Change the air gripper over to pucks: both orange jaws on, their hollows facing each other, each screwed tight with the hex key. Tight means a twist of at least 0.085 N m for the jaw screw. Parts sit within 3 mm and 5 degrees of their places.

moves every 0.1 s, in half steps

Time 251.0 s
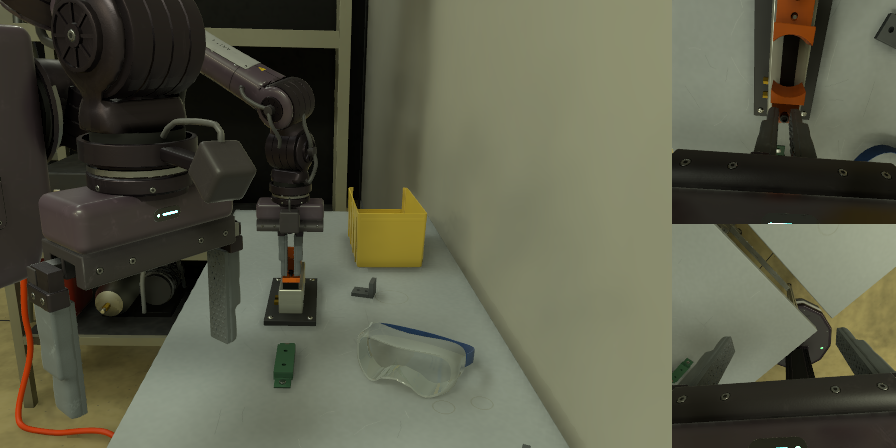C517 R472556336500600501439500421110e398463314 L483597480500600500600500503011e420491497

L498498500500500500497
hold
hold
hold
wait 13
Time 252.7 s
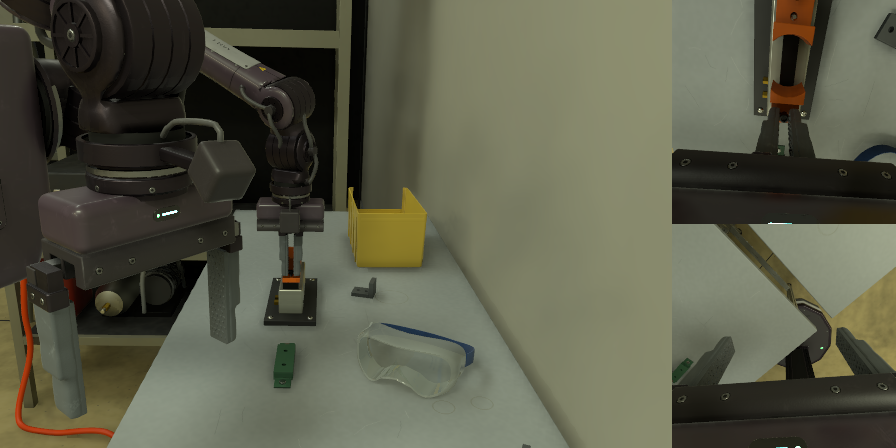C517 R472556336500600501439500421110e398463314 L483597480500600500600500503009e420491497

L496498500502510500500
L496498500502540500500
L496498500500566500500
L498498500500576500500
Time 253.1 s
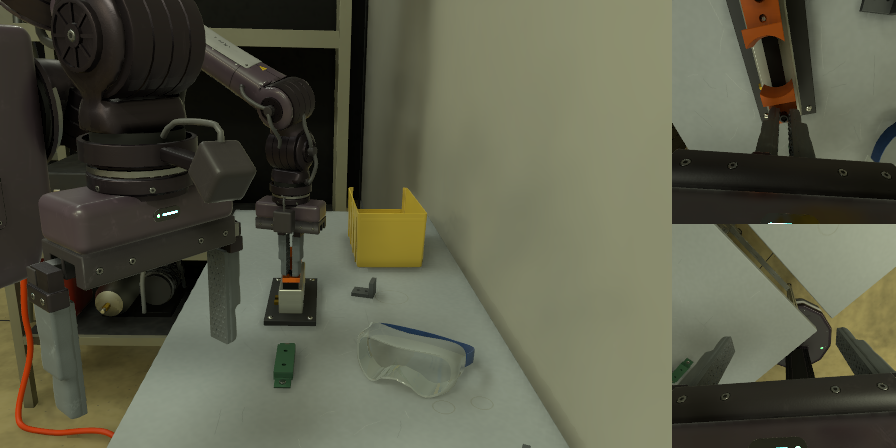C517 R472556336500600501439500421110e398463314 L483597480500600500595500468009e421489496

L498498498500576500500
L498498498500576500500
L498498500500578500500
L498498500500578500500
